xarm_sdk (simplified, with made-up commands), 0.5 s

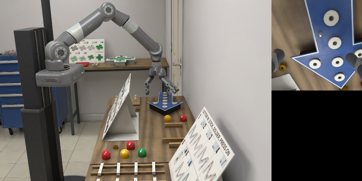R 605 303 107, 4 -5 -100, 98 -18 5, 118, tips 0 -74 176, 30 125 157, 0 67 178, -30 125 157. Base. Camera 872 -1679 700, -20 94 -28, 98 20 -3
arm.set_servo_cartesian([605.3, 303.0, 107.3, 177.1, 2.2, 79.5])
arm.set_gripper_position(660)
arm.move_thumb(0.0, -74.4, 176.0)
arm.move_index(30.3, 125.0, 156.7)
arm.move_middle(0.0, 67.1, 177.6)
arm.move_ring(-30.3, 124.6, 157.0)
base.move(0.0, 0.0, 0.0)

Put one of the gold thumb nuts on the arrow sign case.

arm.set_servo_cartesian([502.9, 238.3, 98.9, 178.2, 9.4, 48.4])
arm.set_gripper_position(457)
arm.move_thumb(0.0, -59.6, 176.1)
arm.move_index(30.3, 125.0, 156.9)
arm.move_middle(0.0, 43.3, 178.1)
arm.move_ring(-30.3, 123.7, 157.3)
